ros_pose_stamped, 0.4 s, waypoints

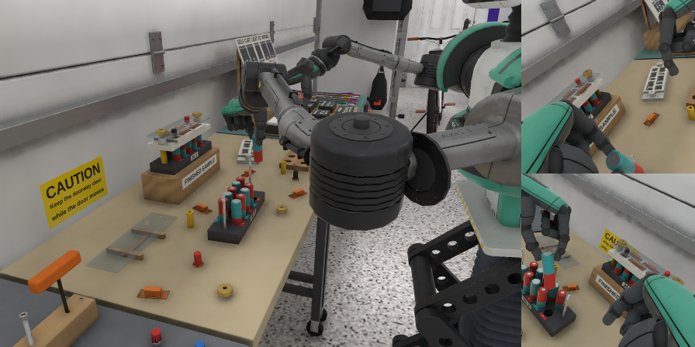R 467 -211 1053, 3 37 -93, 89 41 19, 17, tips 15 24 124, 15 69 126, 7 43 74, -10 41 66, -22 39 60. L 512 -39 1037, -3 -36 -93, -73 64 -22, 7, tips 16 -31 124, 16 -61 125, 7 -45 63, -10 -43 55, -22 -42 50. Base. Camera 278 766 1298, 24 -89 -38, -96 -27 0
right_pose: {position: {x: 0.4671, y: -0.2113, z: 1.0527}, orientation: {x: -0.519, y: -0.834, z: -0.166, w: 0.086}}
right_gripper: {position: 0.0168}
right_thumb: {thumb_x: 0.0153, thumb_y: 0.0244, thumb_z: 0.1241}
right_index: {index_x: 0.0152, index_y: 0.0690, index_z: 0.1256}
right_middle: {middle_x: 0.0066, middle_y: 0.0434, middle_z: 0.0739}
right_ring: {ring_x: -0.0099, ring_y: 0.0407, ring_z: 0.0662}
right_little: {little_x: -0.0215, little_y: 0.0387, little_z: 0.0597}
left_pose: {position: {x: 0.5124, y: -0.0389, z: 1.0367}, orientation: {x: 0.390, y: -0.902, z: 0.162, w: 0.087}}
left_gripper: {position: 0.0068}
left_thumb: {thumb_x: 0.0157, thumb_y: -0.0310, thumb_z: 0.1240}
left_index: {index_x: 0.0156, index_y: -0.0609, index_z: 0.1254}
left_middle: {middle_x: 0.0066, middle_y: -0.0446, middle_z: 0.0627}
left_ring: {ring_x: -0.0101, ring_y: -0.0428, ring_z: 0.0555}
left_little: {little_x: -0.0221, little_y: -0.0420, little_z: 0.0505}
base: {forward: 0.0000, left: 0.0000, turn_left: 0.000}

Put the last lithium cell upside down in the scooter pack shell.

right_pose: {position: {x: 0.4593, y: -0.2394, z: 1.0427}, orientation: {x: -0.539, y: -0.842, z: -0.028, w: 0.015}}
right_gripper: {position: 0.0177}
right_thumb: {thumb_x: 0.0154, thumb_y: 0.0239, thumb_z: 0.1241}
right_index: {index_x: 0.0151, index_y: 0.0688, index_z: 0.1255}
right_middle: {middle_x: 0.0066, middle_y: 0.0431, middle_z: 0.0736}
right_ring: {ring_x: -0.0099, ring_y: 0.0408, ring_z: 0.0662}
right_little: {little_x: -0.0213, little_y: 0.0386, little_z: 0.0597}
left_pose: {position: {x: 0.5164, y: -0.0533, z: 1.0217}, orientation: {x: 0.385, y: -0.923, z: 0.023, w: 0.013}}
left_gripper: {position: 0.0000}
left_thumb: {thumb_x: 0.0173, thumb_y: -0.0438, thumb_z: 0.1201}
left_index: {index_x: 0.0177, index_y: -0.0475, index_z: 0.1211}
left_middle: {middle_x: 0.0065, middle_y: -0.0444, middle_z: 0.0628}
left_ring: {ring_x: -0.0107, ring_y: -0.0423, ring_z: 0.0559}
left_little: {little_x: -0.0217, little_y: -0.0420, little_z: 0.0504}
base: {forward: -0.0001, left: -0.0003, turn_left: 0.001}
